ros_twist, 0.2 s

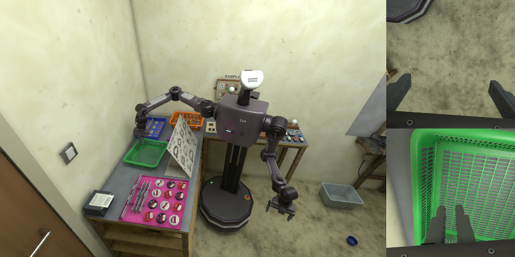R 295 -674 909, 16 -8 -98, -41 90 -14, 13. L 324 368 780, 0 0 -100, 0 100 0, 110. Base. Camera 1045 167 1818, -72 -37 -59, -46 89 0

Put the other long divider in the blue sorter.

right_twist: {linear: {x: 0.234, y: 0.146, z: 0.000}, angular: {x: 0.25, y: -0.15, z: -0.13}}
right_gripper: {position: 0.013}
left_twist: {linear: {x: 0.000, y: 0.000, z: 0.000}, angular: {x: 0.00, y: 0.00, z: 0.00}}
left_gripper: {position: 0.110}
cmd_vel: {linear: {x: 0.000, y: 0.000}, angular: {z: 0.00}}
